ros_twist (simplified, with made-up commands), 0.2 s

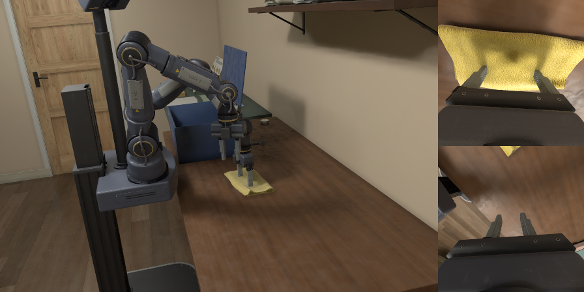R 346 -341 232, 0 -1 -100, 87 -50 0, 40. L 459 -87 21, 0 0 -100, 9 -100 0, 104. Base. Camera 71 -1553 711, 18 93 -33, 97 -22 -8

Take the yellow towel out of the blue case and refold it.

right_twist: {linear: {x: 0.000, y: 0.000, z: 0.000}, angular: {x: 0.00, y: 0.00, z: 0.00}}
right_gripper: {position: 0.040}
left_twist: {linear: {x: 0.019, y: -0.002, z: 0.001}, angular: {x: 0.00, y: 0.00, z: 0.00}}
left_gripper: {position: 0.104}
cmd_vel: {linear: {x: 0.000, y: 0.000}, angular: {z: 0.00}}
